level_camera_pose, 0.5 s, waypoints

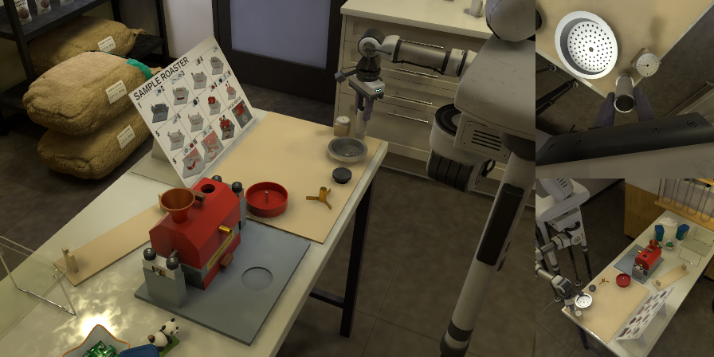R 284 846 1389, 0 100 0, -45 0 89, 31. Base. Camera 947, 0 62 79, 100 0 0
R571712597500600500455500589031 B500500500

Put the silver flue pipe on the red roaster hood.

R564686589500600500455500589000 B501500500
